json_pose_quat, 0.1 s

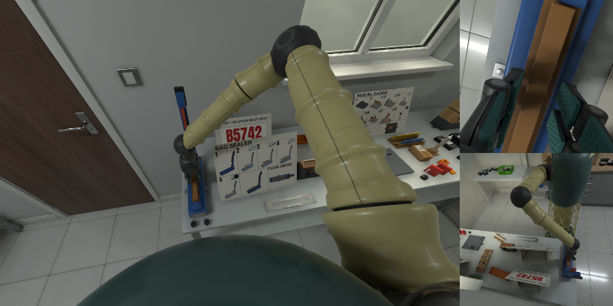R 633 102 107, -1 0 -100, 5 -100 0, 36. Base. Head -8 49. Camera 128 -10 849, 65 -9 -76, -13 -99 0
{"arm": {"position": [0.633, 0.102, 0.107], "rotation": [0.001, 1.000, 0.027, -0.003], "gripper": 0.036}, "base": [0.000, 0.000, 0.000], "head": [-0.132, 0.856]}

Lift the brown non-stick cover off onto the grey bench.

{"arm": {"position": [0.634, 0.102, 0.094], "rotation": [0.001, 1.000, 0.027, 0.001]}, "head": [-0.134, 0.854]}
